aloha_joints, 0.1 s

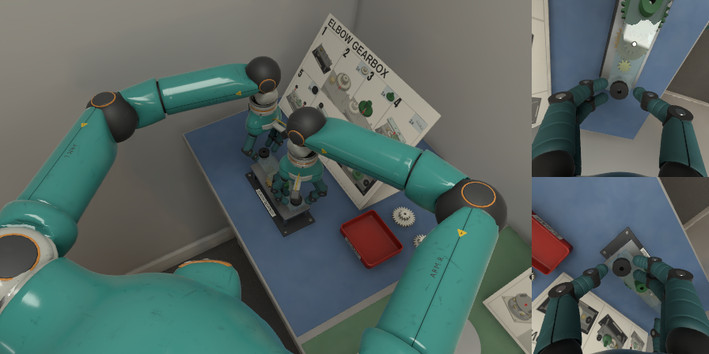R joints 98 40 -79 95 -89 82 154, 464 -32 109, 0 2 -100, -20 98 2, 34, tips 0 -26 145, 12 25 146, -12 26 146. L joints 91 36 -66 71 -97 92 -153, 564 89 110, 0 1 -100, -90 43 1, 35, tips 0 27 145, 12 -25 147, -12 -25 146. Torso joints 463. Base. Camera -32 -160 895, 54 22 -81, 37 -93 -1
[1.588, 0.626, -1.151, 1.234, -1.698, 1.608, -2.663, 0.27, 0.000, 0.027, 0.145, 0.012, -0.025, 0.147, -0.012, -0.025, 0.146, 1.710, 0.697, -1.379, 1.654, -1.553, 1.436, 2.679, 0.27, 0.000, -0.026, 0.145, 0.012, 0.025, 0.146, -0.012, 0.026, 0.146, 0.463, 0.000, 0.000, 0.000]

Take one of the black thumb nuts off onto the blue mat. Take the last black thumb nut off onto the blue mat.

[1.584, 0.624, -1.153, 1.232, -1.701, 1.604, -2.663, 0.11, 0.000, 0.016, 0.145, 0.012, -0.015, 0.147, -0.012, -0.014, 0.146, 1.707, 0.695, -1.381, 1.652, -1.556, 1.433, 2.671, 0.13, 0.000, -0.017, 0.145, 0.012, 0.017, 0.146, -0.012, 0.018, 0.146, 0.463, 0.000, 0.000, 0.000]
